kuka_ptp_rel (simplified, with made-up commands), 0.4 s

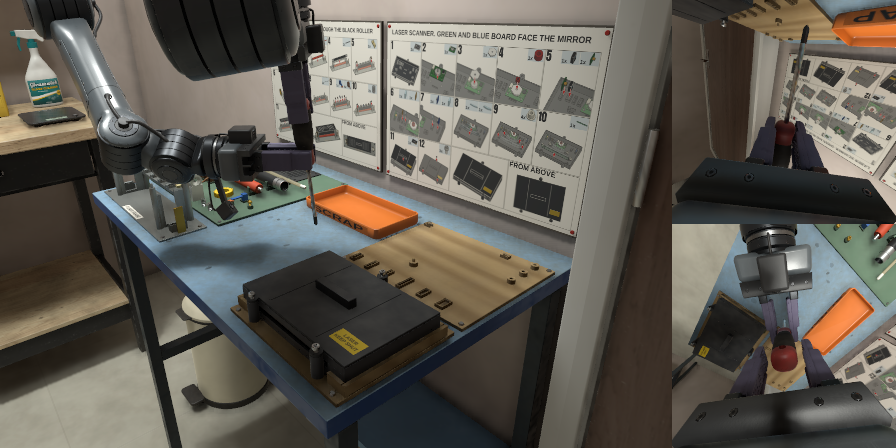R joints -4 18 -51 121 14 -104 82, 272 -64 233, 6 -5 -100, 67 74 0, 48. L joints 4 19 -93 72 52 22 31, 276 -66 162, 70 -71 0, 71 70 0, 26. Torso joints 728. Base. Camera -147 -679 385, 56 72 -41, 78 -62 -3

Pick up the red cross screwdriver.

R: PTP_REL {A1 -1.38, A2 -0.56, A3 0.87, A4 -4.32, A5 0.34, A6 4.63, A7 -1.42}
L: GRIP(9.9)
